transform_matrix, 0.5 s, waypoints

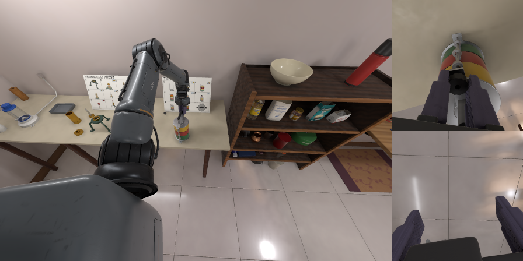R 574 -253 887, 0 0 -100, 0 -100 0, 94. L 197 772 975, -6 -11 -99, 73 -68 3, 23. Base. Head 80 52. Camera 173 74 1640, 11 61 -79, 98 -17 0
right matrix: 1.000 0.000 0.000 0.574 0.000 -1.000 -0.001 -0.253 0.000 0.001 -1.000 0.887; gripper: 0.094
left matrix: 0.680 0.731 -0.059 0.197 0.724 -0.682 -0.107 0.772 -0.119 0.030 -0.993 0.975; gripper: 0.023
base: 0.000 0.000 0.000
head: 1.397 0.909

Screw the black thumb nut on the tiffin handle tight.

right matrix: 1.000 0.000 0.000 0.574 0.000 -1.000 0.000 -0.254 0.000 0.000 -1.000 0.887
left matrix: 0.998 -0.047 -0.046 0.197 -0.052 -0.992 -0.111 0.772 -0.040 0.113 -0.993 0.974; gripper: 0.014
base: -0.001 0.000 0.000
head: 1.395 0.909
